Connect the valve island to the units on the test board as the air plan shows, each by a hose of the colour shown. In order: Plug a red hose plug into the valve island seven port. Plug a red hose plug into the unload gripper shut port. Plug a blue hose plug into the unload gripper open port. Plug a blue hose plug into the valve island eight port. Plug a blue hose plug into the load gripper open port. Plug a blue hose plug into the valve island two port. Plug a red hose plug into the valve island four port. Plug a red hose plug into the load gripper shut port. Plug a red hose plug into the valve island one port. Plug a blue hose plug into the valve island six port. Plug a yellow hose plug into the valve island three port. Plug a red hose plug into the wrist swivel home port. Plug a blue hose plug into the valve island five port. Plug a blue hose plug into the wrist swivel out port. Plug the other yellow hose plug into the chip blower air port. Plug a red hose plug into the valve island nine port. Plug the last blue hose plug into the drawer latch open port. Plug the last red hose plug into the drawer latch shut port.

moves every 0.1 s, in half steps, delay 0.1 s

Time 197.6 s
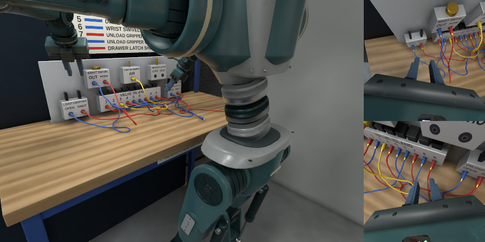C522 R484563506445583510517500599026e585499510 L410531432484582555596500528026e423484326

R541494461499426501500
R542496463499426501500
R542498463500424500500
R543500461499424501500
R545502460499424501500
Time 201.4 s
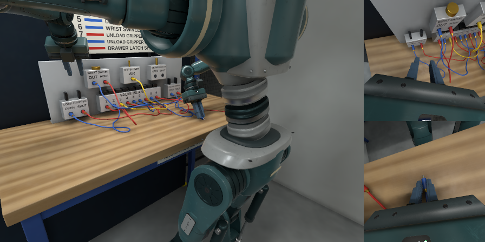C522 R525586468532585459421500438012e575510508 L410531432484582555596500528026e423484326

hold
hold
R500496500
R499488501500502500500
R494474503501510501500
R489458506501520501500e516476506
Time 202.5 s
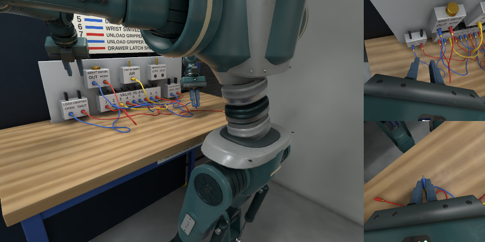C522 R518573471514589456405500468011e581502510 L410531432484582555596500528026e423484326

R450470525518574501500
R453470528515574498500
R456468530513574498500e503474503
R459468530511576497500
R462468530507576495500
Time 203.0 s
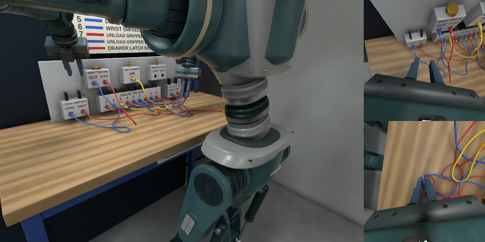C522 R504563479486595471409499542011e584497510 L410531432484582555596500528026e423484326

R462468530503576497500
R462468530500576500500
R463470529500574503500
R462470530497574506500e496484502
R462468533496576510500e492482500
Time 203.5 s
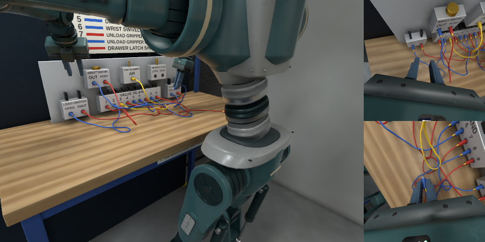C522 R494555487471595488458499591011e583493511 L410531432484582555596500528026e423484326

R463468534498576511500
R464468537499574516500
R465468541502572518500
R468472544505572521500
R471476547508570521500
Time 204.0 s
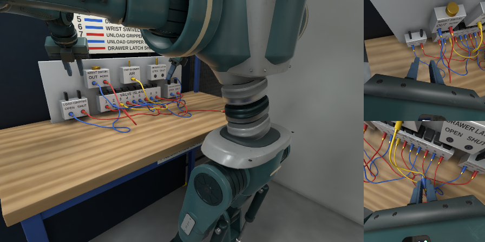C522 R484546498457590512526499597011e580490511 L410531432484582555596500528026e423484326

R471486550508564518500
R470502551509556514500e456504498
R470518545506544508500
R472526537504530504500
R479524527501516501500
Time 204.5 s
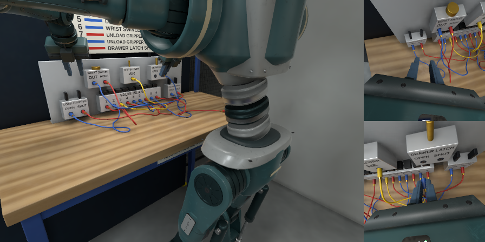C522 R476546510459582540570500571011e571492510 L410531432484582555596500528026e423484326

R487516518500508500500
R492508512
R496504504
hold
R500500500
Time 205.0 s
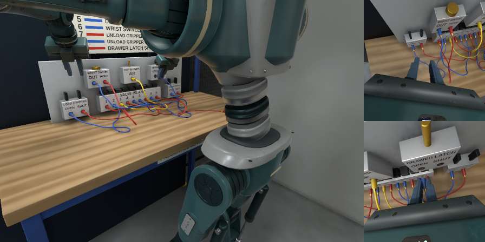C522 R473549514462582542574500567011e566494510 L410531432484582555596500528026e423484326

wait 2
R497496503
R496492504
R492494509
R489498512
R488498513
R488498513
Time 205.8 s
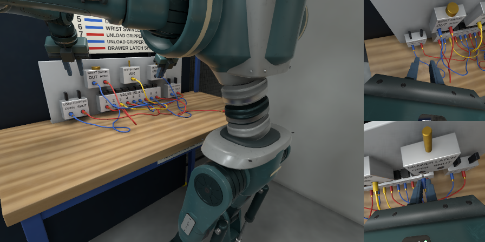C522 R471548516462582542574500567011e565494510 L410531432484582555596500528026e423484326

R488498516501502501500
R487496518504502504500
R483494522506500505500
R481494526
R483494525
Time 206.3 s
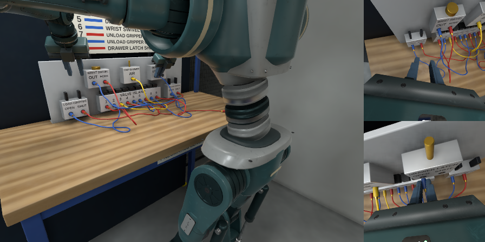C522 R469548518462582543574500567011e564495509 L410531431484582555596500528026e423484326

hold
R495496509503502503500
R501498499501502501500
R503498497500500500500
hold
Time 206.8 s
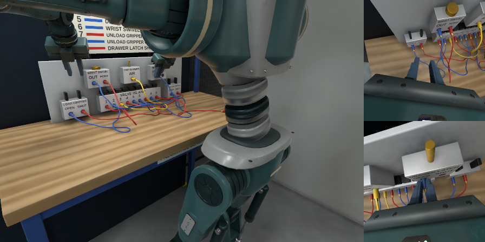C522 R469548519462582543574500567011e563495509 L410531432484582555596500528026e423484326

hold
hold
R503498497500500500515
hold
hold
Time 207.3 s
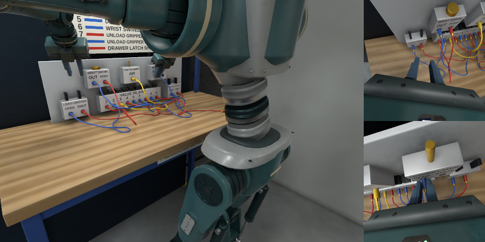C522 R469548519462582542574500567017e564495509 L410531432484582555596500528026e423484326

hold
R500500500
R503494497500498500500e504490501
R507486493500494500500
R513474485500488500500
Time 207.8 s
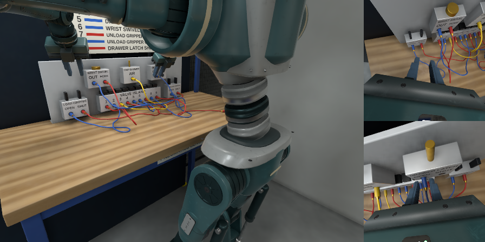C522 R469547518461582542573500568026e564494509 L410531432484582555596500528026e423484326

R519468479499482499500
R523472472496470496500
R527482465494456492500
R529498462494442489500
R533512460494434486500
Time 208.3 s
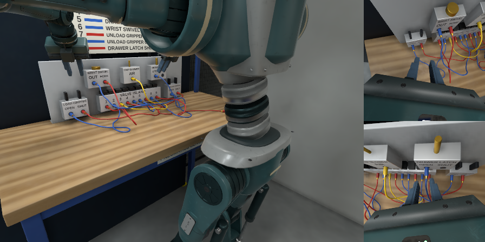C522 R475541511455585527551499586026e573490511 L410531432484582555596500528026e423483326

R538520461494432483500
R542522463495430485500e530498500
R545522465498428485500e530496500
R548520468501428487500
R550520472502428489500
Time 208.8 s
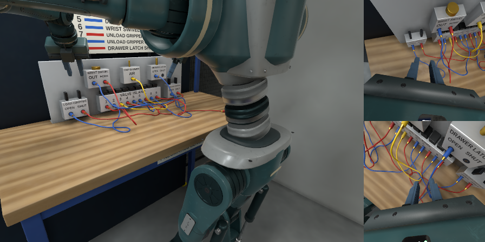C522 R486546501460592496488500599026e582490511 L410531432484582555596500528026e423484326

R554524476502426489500
R554522479504426490500
R553522480504426493500
R554520482503426497500
R554520485501428499500e515502498
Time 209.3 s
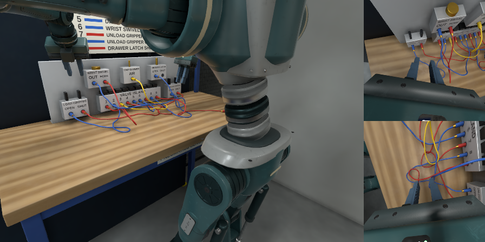C522 R501552494478595477428500569026e587493510 L410531432484582555596500528026e423484326

R554522485501428499500
R553522486500426500500
R556522486497426500500
R558520490494428500500
R559522491493428499500
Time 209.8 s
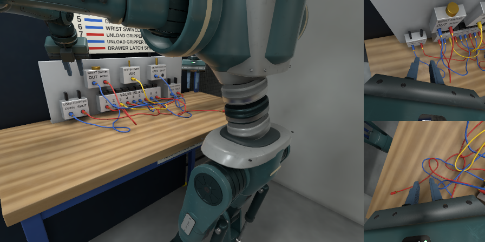C522 R516558491497595468400500509026e591495510 L410531432484582555596500528026e423484326

R559522491492428500500e504504498
R561522493489428498500e503500500
R562520497488428495500
R562520500490428493500
R564522504490428491500
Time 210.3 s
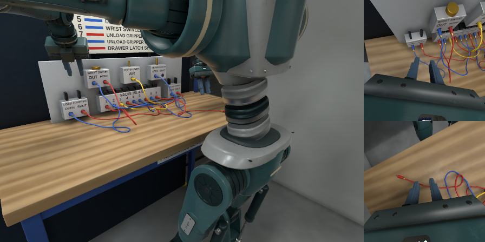C522 R532564489523591466417500444026e593496509 L410531432484582555596500528026e423484326

R563520508490428488500
R561520513490430488500
R559524516491432486500e493500502
R555530517494436486500
R543532515498444490500
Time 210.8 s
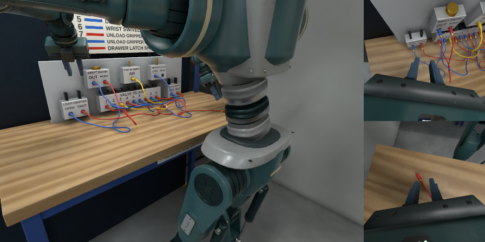C522 R549570492551585483469500405026e592498509 L410531432484582555596500528026e423484326

R532532510498456493500
R520524505498472496500
R510518501501486499500
R503510500501494501500
R500506500
